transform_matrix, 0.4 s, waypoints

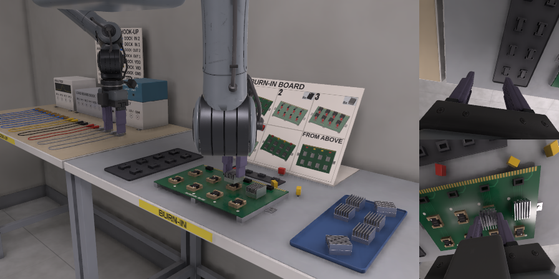R 319 -55 66, -1 0 -100, 0 -100 0, 33. L 240 371 123, 0 0 -100, 0 -100 0, 60. Base. Camera -408 -631 403, 71 65 -26, 68 -74 1
right matrix: 1.000 -0.001 -0.008 0.319 -0.001 -1.000 0.000 -0.055 -0.008 0.000 -1.000 0.066; gripper: 0.033
left matrix: 1.000 0.002 -0.002 0.240 0.002 -1.000 -0.004 0.371 -0.002 0.004 -1.000 0.123; gripper: 0.060
base: 0.000 0.000 0.000

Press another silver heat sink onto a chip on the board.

right matrix: 1.000 -0.002 -0.006 0.319 -0.002 -1.000 0.000 -0.055 -0.006 0.000 -1.000 0.062; gripper: 0.000
left matrix: 1.000 0.002 0.004 0.239 0.002 -1.000 0.002 0.372 0.004 -0.002 -1.000 0.123
